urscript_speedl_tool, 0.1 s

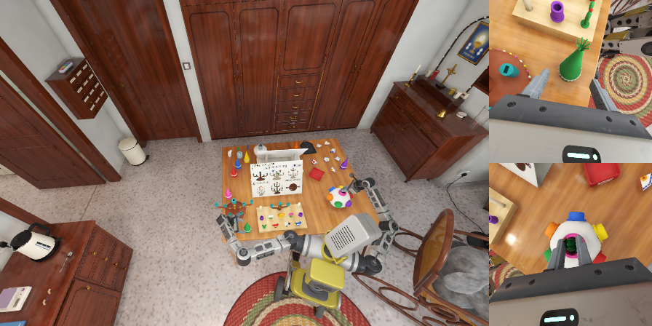R 685 1327 827, -38 87 33, 66 0 76, 21. L -79 1443 601, 61 79 10, 15 0 -99, 78. Base. Camera 1517, -3 77 64, 100 4 0

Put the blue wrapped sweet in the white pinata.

speedl(in_tool([-0.012, -0.004, 0.004, 0.00, 0.00, 0.00]), a=5) # right
rq_move(215) # right
speedl(in_tool([-0.013, 0.000, 0.071, 0.00, 0.00, 0.00]), a=5) # left
rq_move(74) # left
set_base([0.000, 0.000, 0.00])
